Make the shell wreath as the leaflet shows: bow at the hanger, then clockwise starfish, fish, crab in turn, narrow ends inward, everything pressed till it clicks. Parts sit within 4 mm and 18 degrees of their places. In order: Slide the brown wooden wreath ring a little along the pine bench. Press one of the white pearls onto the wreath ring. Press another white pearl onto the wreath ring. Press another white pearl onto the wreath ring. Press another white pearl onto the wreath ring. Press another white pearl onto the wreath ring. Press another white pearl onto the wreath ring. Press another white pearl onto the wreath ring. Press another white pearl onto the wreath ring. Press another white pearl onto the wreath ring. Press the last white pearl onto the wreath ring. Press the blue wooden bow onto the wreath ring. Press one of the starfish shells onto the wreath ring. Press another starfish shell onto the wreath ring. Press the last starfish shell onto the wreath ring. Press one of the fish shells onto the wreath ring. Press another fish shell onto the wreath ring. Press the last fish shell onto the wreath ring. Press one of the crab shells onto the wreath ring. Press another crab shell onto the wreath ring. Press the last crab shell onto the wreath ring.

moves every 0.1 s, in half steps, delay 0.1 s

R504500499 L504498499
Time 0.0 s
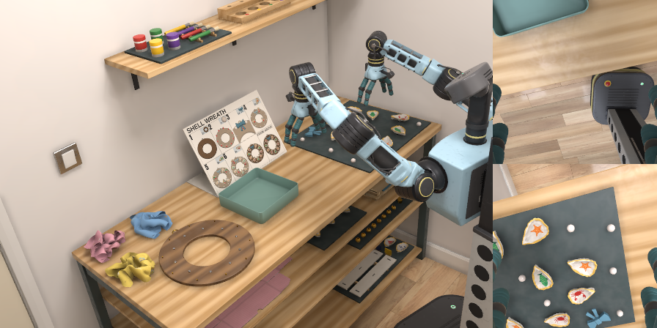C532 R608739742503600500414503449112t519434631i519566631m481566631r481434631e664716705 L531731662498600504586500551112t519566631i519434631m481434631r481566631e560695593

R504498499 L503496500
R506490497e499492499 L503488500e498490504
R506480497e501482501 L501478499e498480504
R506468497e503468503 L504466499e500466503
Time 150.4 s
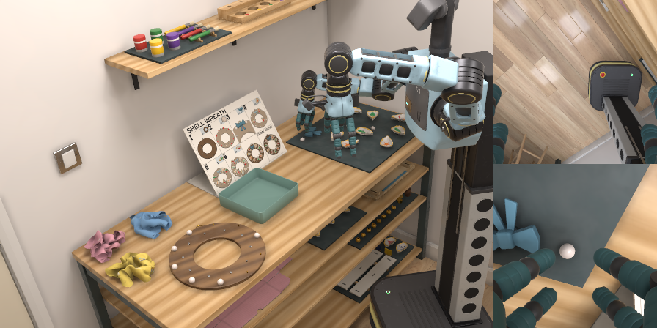C532 R539788786490599507460502409029t518477631i519523631m481523631r481477631e619742766 L544681562496600500493500600112t519566631i519434631m481434631r481566631e618645556

hold
hold
R516498518
R531498538
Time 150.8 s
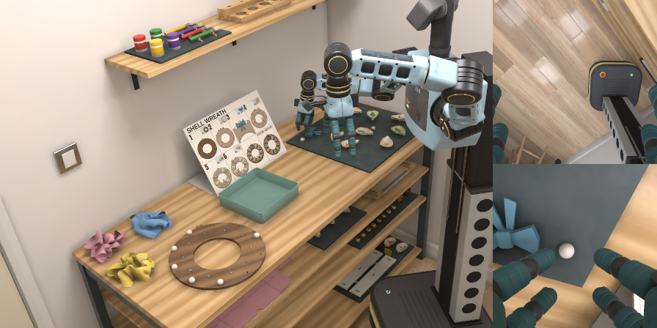C532 R539788786490599507460502409029t518477631i519523631m481523631r481477631e619742766 L544681562496600500493500600112t519566631i519434631m481434631r481566631e618645556

R550498566
R563498581
R571496593
R573496594
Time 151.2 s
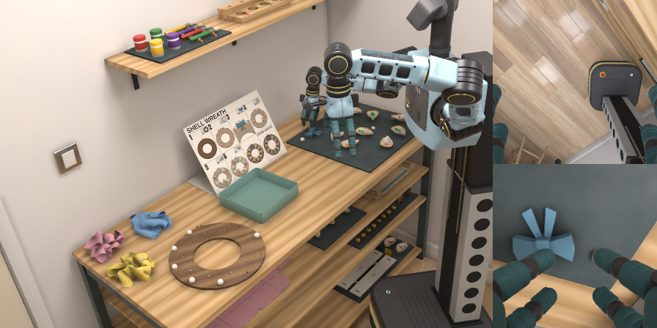C532 R547788797489599507460502409029t518477631i519523631m481523631r481477631e624741768 L544681562496600500493500600112t519566631i519434631m481434631r481566631e618645556

R575496596
R575498596
R576498594
R574498593
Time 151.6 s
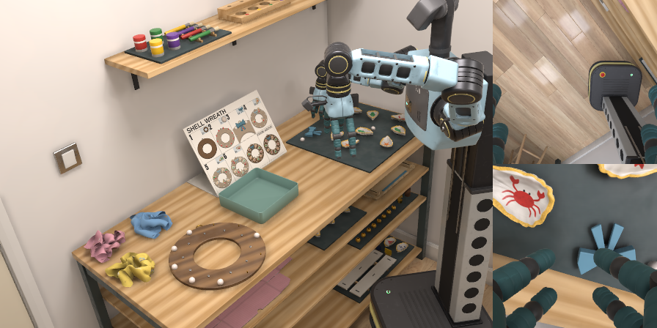C532 R561788815489599506460501409029t518477631i519523631m481523631r481477631e631737771 L544681562496600500493500600112t519566631i519434631m481434631r481566631e618645556

R574498593
R573502594
R573508594
R568516591
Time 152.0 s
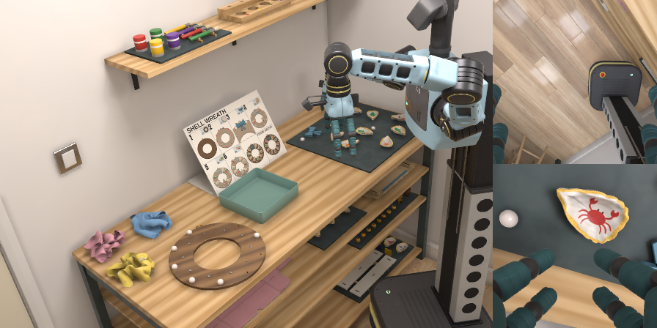C532 R573788832489599506460501408029t518477631i519523631m481523631r481477631e632733773 L544681562496600500493500600112t519566631i519434631m481434631r481566631e618645556

R558528575503502500500
R545536556
R526530531
R513516516
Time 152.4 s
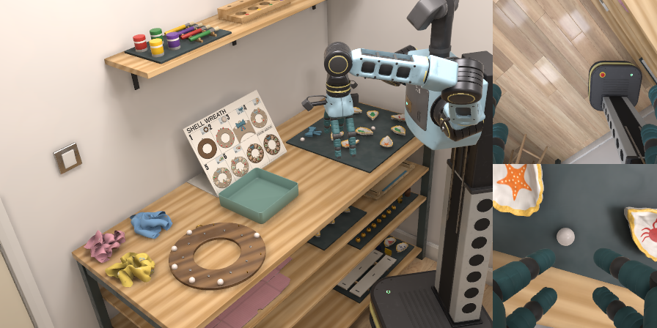C532 R581794843489599506459501409029t518477631i519523631m481523631r481477631e629730775 L544681562496600500493500600112t519566631i519434631m481434631r481566631e618645556

R505504504
hold
hold
R494520501
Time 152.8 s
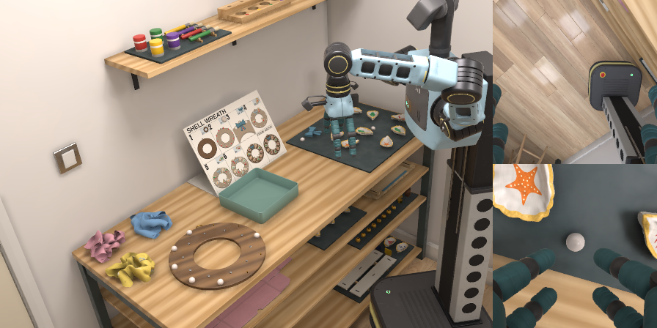C532 R581794843489599507459502409029t518477631i519523631m481523631r481477631e629730775 L544681562496600500493500600112t519566631i519434631m481434631r481566631e618645556

R486542504
R486550504
R490542502501500498500
R497528500
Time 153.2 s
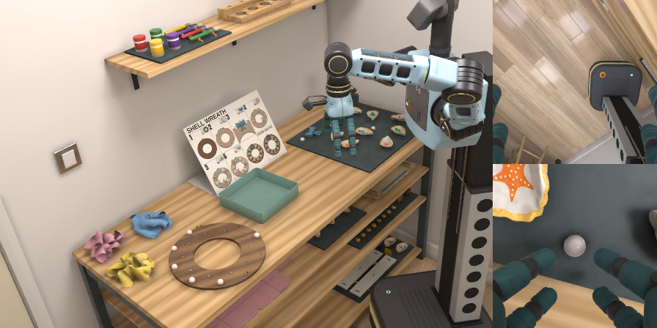C532 R579801844490599507459502409029t518477631i519523631m481523631r481477631e624730775 L544681562496600500493500600112t519566631i519434631m481434631r481566631e618645556

R501518498
hold
hold
hold
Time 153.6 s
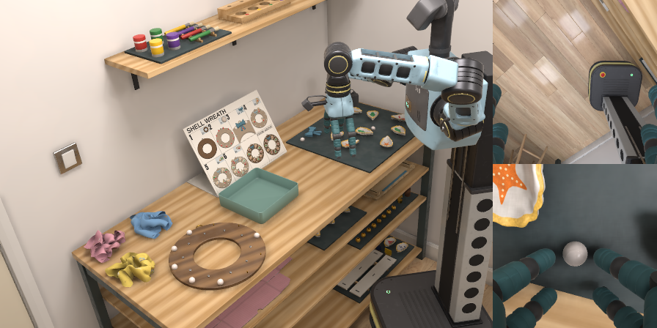C532 R579804844490599508459503409029t518477631i519523631m481523631r481477631e621731775 L544681562496600500493500600112t519566631i519434631m481434631r481566631e618645556

hold
Rt500505500i500496500m500495500r500505500
hold
R504498498t500505500i500496500m500495500
Rt500505500i500496500m500495500r500505500
Rt500505500i500496500m500495500r500504500
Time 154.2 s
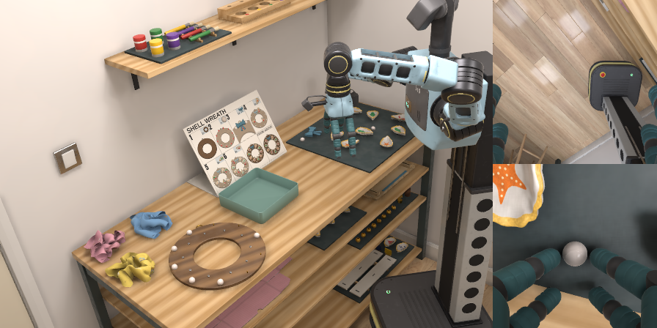C532 R579804844490599508459503409021t518482631i519519631m481518631r481481631e621731775 L544681562496600500493500600112t519566631i519434631m481434631r481566631e618645556

Rt500505500i500496500m500495500r500504500
Rt501500500i500501500m500495500r500505500
Rt500499500i500501500m500495500
Rm500495500r500504500
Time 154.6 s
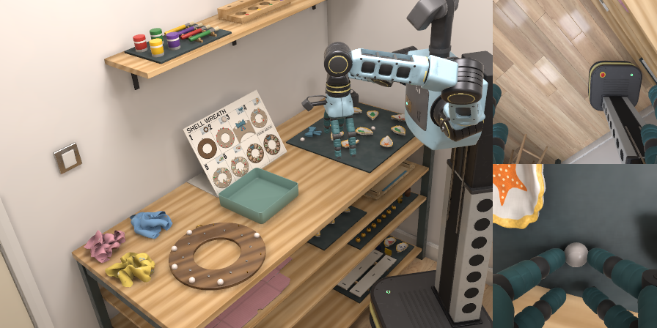C532 R579804844490599508459503409016t519485631i519517631m481514631r481485631e621731775 L544681562496600500493500600112t519566631i519434631m481434631r481566631e618645556

Rm500495500r500505500
Rm500495500
Rm500495500r500505500
Rr500505500
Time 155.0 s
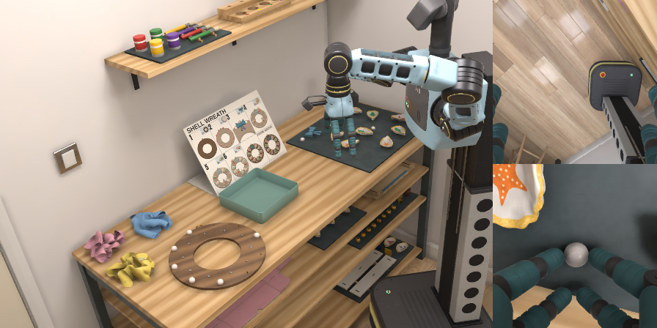C532 R579804844490599508459503409018t519484631i519518631m481508631r481490631e621731775 L544681562496600500493500600112t519566631i519434631m481434631r481566631e618645556

Rr500505500
Rt500503499i500496499m500497498r500503498
Rm500496498r500502498
Rt500503499
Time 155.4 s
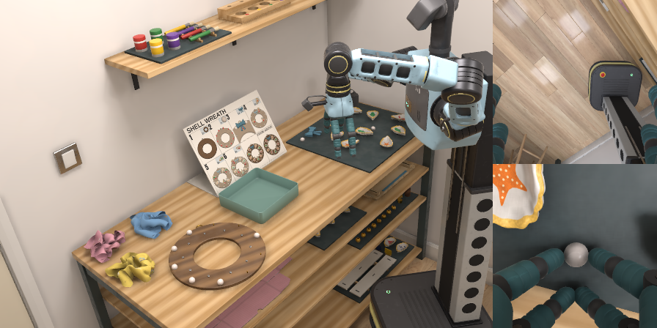C532 R579804844490599508459503409017t519485631i519517631m481506631r481493631e621731775 L544681562496600500493500600112t519566631i519434631m481434631r481566631e618645556

hold
R501496498
R501480498
R501458498
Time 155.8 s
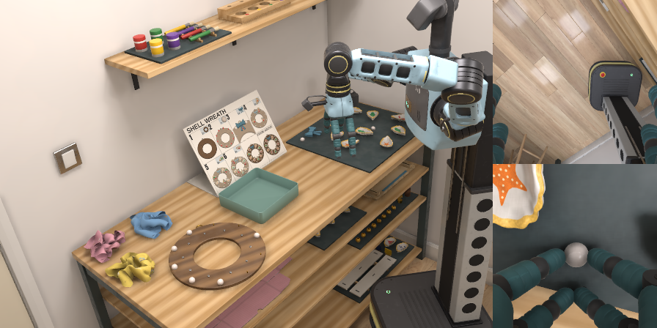C532 R579804844490599508459503409016t519485631i519517631m481506631r481492631e622731775 L544681562496600500493500600112t519566631i519434631m481434631r481566631e618645556

R495432491
R488414477500498500500
R472414452499494502500
R456424427499494502500
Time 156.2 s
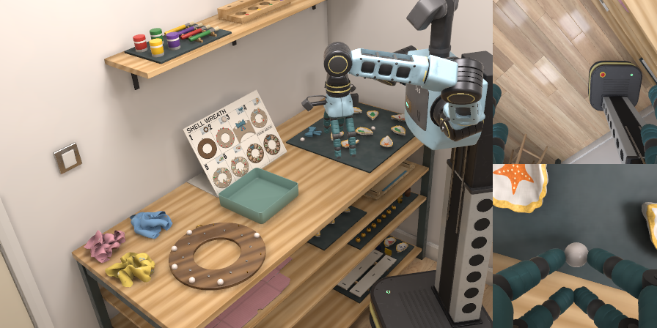C532 R578793842490599508460503409016t519485631i519517631m481506631r481492631e628730776 L544681562496600500493500600112t519566631i519434631m481434631r481566631e618645556

R443446405499492502500
R436468392
R433486385497492500500
R432496384497492500500
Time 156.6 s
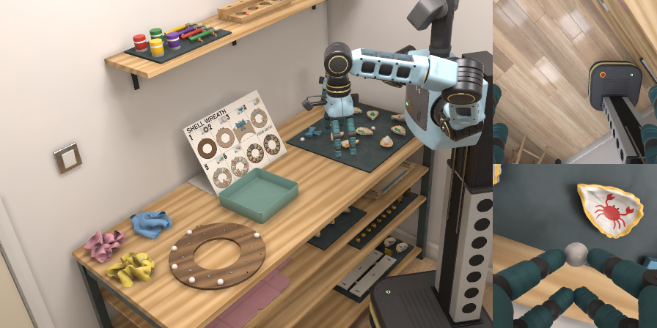C532 R568784827490599508463504407016t519485631i519517631m481506631r481492631e632734773 L544681562496600500493500600112t519566631i519434631m481434631r481566631e618645556

R430500382497492500500
R429500384497494500500
R427498383499494502500
R426496382497492503500
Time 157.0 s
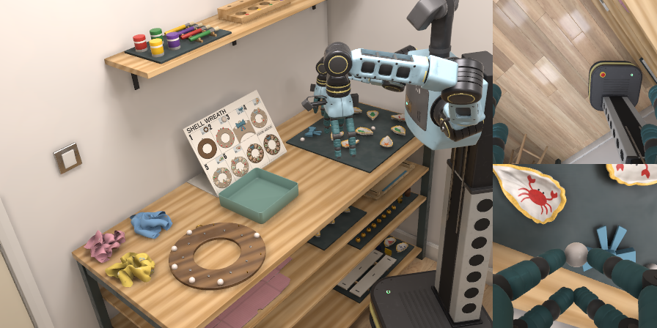C532 R556784808490599508467504406016t519486631i519517631m481506631r481492631e630737771 L544681562496600500493500600112t519566631i519434631m481434631r481566631e618645556

R427496383497492503500e459518487
R430496382496492502500e453518485
R432498384497492500500e447518483
R429498384
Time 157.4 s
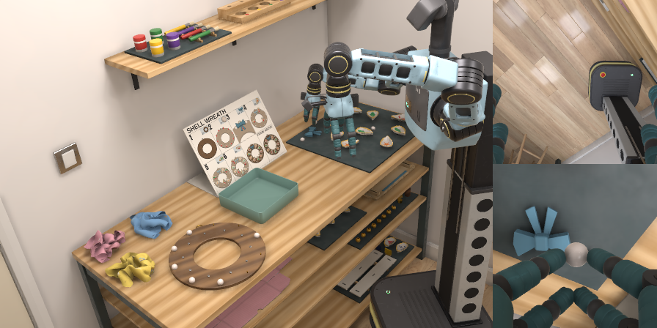C532 R544784788489599507471503404016t519486631i519517631m481506631r481492631e623740769 L544681562496600500493500600112t519566631i519434631m481434631r481566631e618645556

R429498384499494502500
R427496383499492502500
R429496384
R429496384499492502500
